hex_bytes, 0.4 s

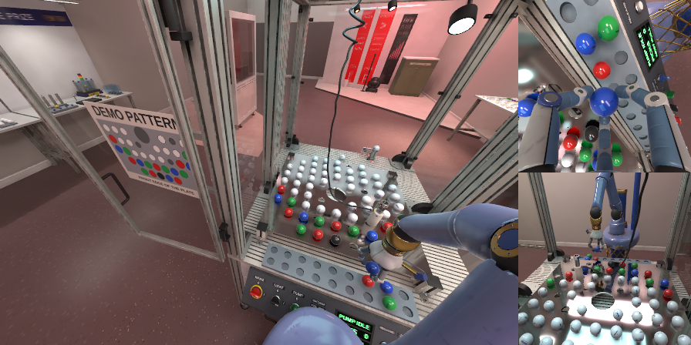R 405 656 266, 1 100 0, -99 1 -17, 37, tips 0 -27 146, 23 13 146, -23 13 145. Base. Head 20 39. Camera 778, 0 63 78, 100 0 0

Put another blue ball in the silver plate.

409738875800800800D73800800800800800800800800800800800800800800
